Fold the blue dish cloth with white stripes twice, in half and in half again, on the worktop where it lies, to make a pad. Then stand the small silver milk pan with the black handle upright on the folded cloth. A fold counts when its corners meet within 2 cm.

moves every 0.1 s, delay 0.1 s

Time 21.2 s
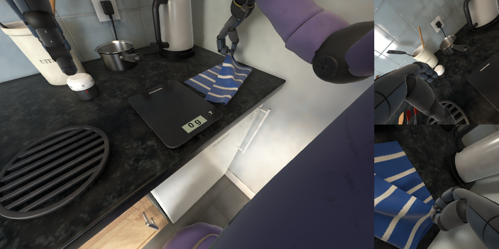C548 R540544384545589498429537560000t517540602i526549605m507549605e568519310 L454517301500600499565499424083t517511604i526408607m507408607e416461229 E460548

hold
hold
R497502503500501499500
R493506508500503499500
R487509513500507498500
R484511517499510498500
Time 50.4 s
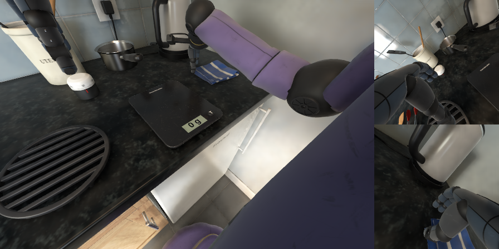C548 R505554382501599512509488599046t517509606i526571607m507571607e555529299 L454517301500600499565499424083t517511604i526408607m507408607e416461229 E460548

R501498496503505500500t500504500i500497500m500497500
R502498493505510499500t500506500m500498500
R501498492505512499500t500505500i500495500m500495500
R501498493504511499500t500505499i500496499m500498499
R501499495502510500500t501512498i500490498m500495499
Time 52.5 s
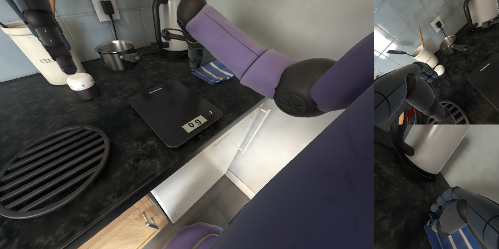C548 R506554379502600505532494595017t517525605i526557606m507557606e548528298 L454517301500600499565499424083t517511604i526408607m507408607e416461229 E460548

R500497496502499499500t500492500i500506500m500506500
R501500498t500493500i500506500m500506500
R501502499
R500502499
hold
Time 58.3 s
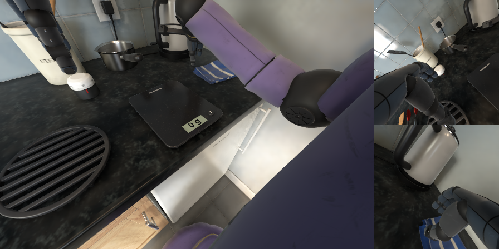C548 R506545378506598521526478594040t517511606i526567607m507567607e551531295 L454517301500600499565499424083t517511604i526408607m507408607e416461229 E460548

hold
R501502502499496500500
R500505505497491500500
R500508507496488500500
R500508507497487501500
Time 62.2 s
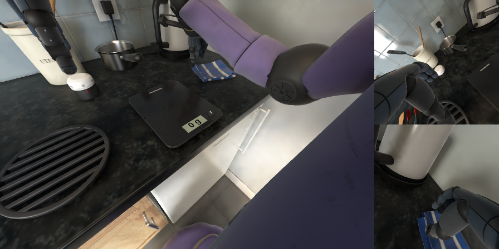C548 R508547382503600508552491585036t517515606i526566607m507566607e544524301 L454517301500600499565499424083t517511604i526408607m507408607e416461229 E460548

R506498491499518502500
R505499490499517502500
R505499490499518502500
R506499491499518502500
R506498491499517502500t500501500i500499500
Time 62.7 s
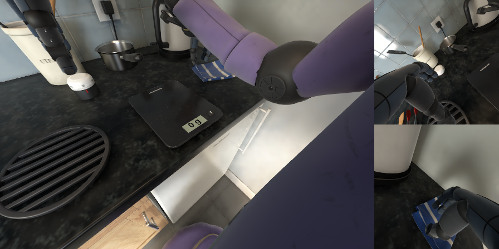C548 R511547377500600505577496563035t517515606i526565607m507565607e539523300 L454517301500600499565499424083t517511604i526408607m507408607e416461229 E460548

R505499492499515502500
R503499493499512501500
R502498496
R501498498500502500500
hold
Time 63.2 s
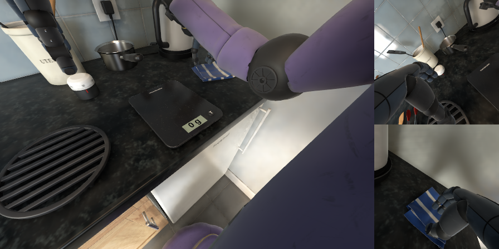C548 R513547374499600504590499543034t517516606i526565607m507565607e535521300 L454517301500600499565499424083t517511604i526408607m507408607e417461229 E460548

hold
R496502499501501496500t500504500i500495500m500495500
R493507500502502492500t500505499i500496499m500498499
R493510500502502492500t500504500i500496500m500496500
R496509499502502494500t500503500i500497500
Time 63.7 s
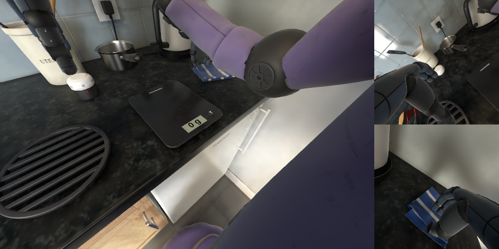C548 R512549374503600504591496542030t517517606i526563607m507563607e533519301 L454517301500600499565499424083t517511604i526408607m507408607e416461229 E460548

R499509498t501511498i500491498m500496499
R500508499t500502500i500498500m500499500
Rt500511498i500492498m500496499
Rt499500500i500499500m500500501
Rt499496501i500501501m500501501
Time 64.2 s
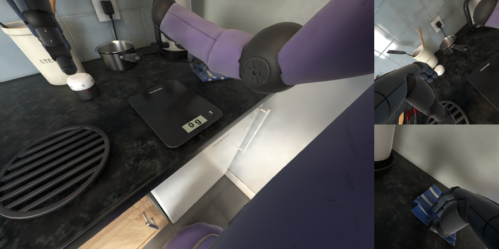C548 R511554374510599506591488539017t518525605i526558606m507558606e531518301 L454517301500600499565499424083t517511604i526408607m507408607e417461229 E460548

hold
Rt500493501i500504501m500504501
R502497499499500501500i500503500m500503500
R503495499498500501500
R503496499498500501500
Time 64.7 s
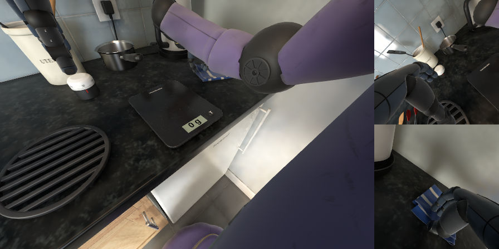C548 R511554374509599506591489540023t517521606i526560607m507560607e531518301 L454517301500600499565499424083t517511604i526408607m507408607e417461229 E460548

R501498499
R501501499
R500502499
R500502499
R500500499
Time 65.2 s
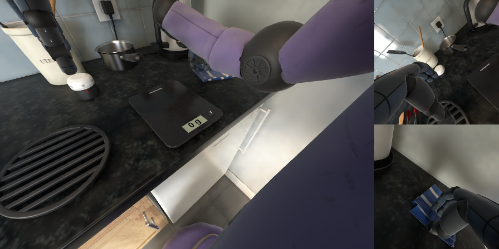C548 R511554375509600504591491540025t517520606i526560606m507560606e532518301 L454517301500600499565499424083t517511604i526408607m507408607e417461229 E460548

R501499498
R501499498
hold
hold
R500499499499500501500
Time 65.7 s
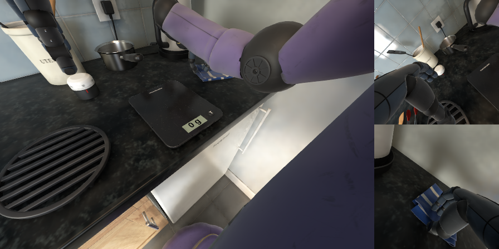C548 R511555375509600504591491540025t517520606i526560606m507560606e532518301 L454517301500600499565499424083t517511604i526408607m507408607e416461229 E460548

R501499499499500503500t500502500
R502499499500500501500t500507499i500497499m500498500
R502499499501500498500t501511498i500494498m500497499
R502499499501500497500t501512497i500492498m500496499
R502499499501500497500t501508498
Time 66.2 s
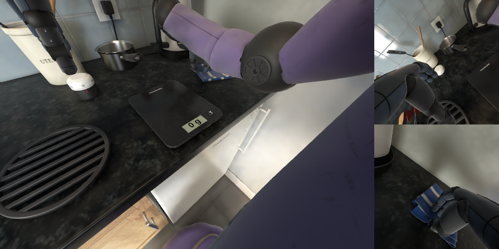C548 R512555375508600503591491540018t517525605i526558606m507558606e532518301 L454517301500600499565499424083t517511604i526408607m507408607e416461229 E460548

Rt500502499i500497499
Rt499498501i500499500m500501501
R501498499501500500500t499496502i500500501
hold
Rt500498501
hold
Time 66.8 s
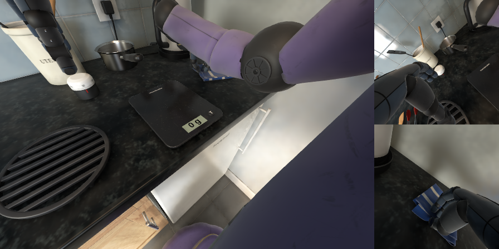C548 R512555375511599505591488540011t517529605i526555606m507555606e532518301 L454517301500600499565499424083t517511604i526408607m507408607e417461229 E460548

Rt500501500i500498500m500499500
Rt500504499i500496499m500498500
R501499499t500505499i500496499
R502499499t500503499
R502499499500501499500t500501500
Rt500499500i500499500
R500498499500500500500t500498500
Rt500498501i500500501
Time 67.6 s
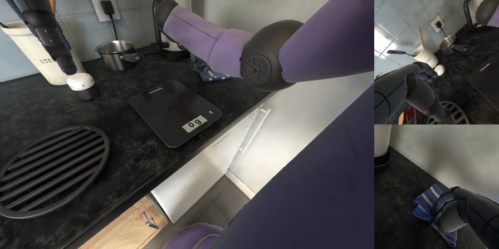C548 R513556375511599505591488539005t517532604i526553606m507553606e532518302 L454517301500600499565499424083t517511604i526408607m507408607e416461229 E460548

Rt500498501
Rt500500501
R501499499t500505499i500496499m500498500
R502499499t501510497i500492497m500496499
hold
R501499499500499501500t500504499i500496499
